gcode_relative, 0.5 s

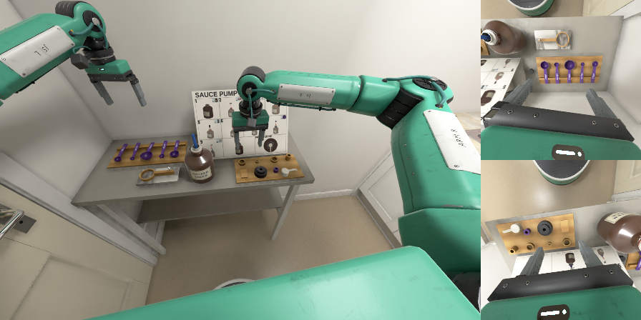R 565 -122 173, 0 0 -100, 2 100 0, 72. L 720 277 293, 0 0 -100, 26 97 0, 110. Camera 136 -14 548, 68 -12 -72, -18 -98 0

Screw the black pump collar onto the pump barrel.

T1 G91 G1 X-12.1 Y-49.1 Z-69.8 A0.3 B-0.1 C9.2 S71.6
T2 G91 G1 X-0.2 Y-0.2 Z0.2
